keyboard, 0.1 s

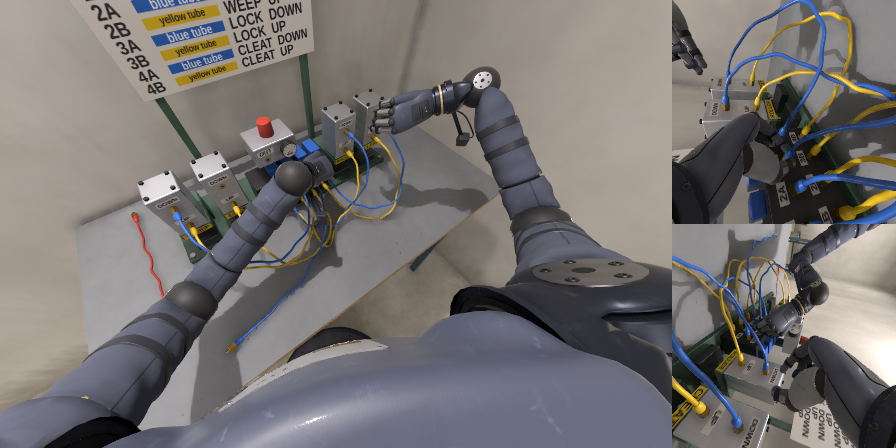R 107 355 526, -59 50 63, -73 0 -68, 12, tips 15 28 124, 15 66 125, 7 44 75, -10 40 66, -21 39 60. L -69 494 462, -38 78 50, -79 0 -61, 3, tips 16 -34 124, 17 -58 125, 7 -45 62, -10 -43 56, -22 -42 51. Base. Camera 600, 0 85 53, 100 0 0

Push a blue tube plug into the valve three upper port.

R> x1 L> r1 z4 thumb 0 2 0 index 0 -2 0
